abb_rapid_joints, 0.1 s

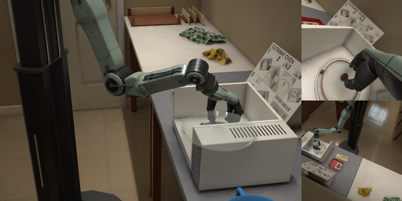R joints 14 18 97 30 -90 -48, 636 -22 70, 2 1 -100, 76 65 2, 46, tips 19 24 149, 27 89 150, 5 89 150, -16 89 146. Torso joints 753. Base. Camera 756 -1355 821, -25 85 -45, 96 29 0
MoveAbsJ [14.3,17.7,97.4,30.3,-90.4,-47.7], vmax, fine, tool0;
g_MoveTo 46.0;
Set_thumb [19.4,23.7,148.9];
Set_index [27.0,88.8,149.9];
Set_middle [4.9,88.8,150.0];
Set_ring [-16.2,89.5,145.7];
Set_torso [752.6];
Set_base [0.0,0.0,0.0];

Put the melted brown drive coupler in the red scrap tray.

MoveAbsJ [14.3,17.7,97.2,30.4,-90.2,-47.8], vmax, fine, tool0;
g_MoveTo 46.2;
Set_thumb [19.5,23.5,148.9];
Set_ring [-16.2,88.7,145.6];
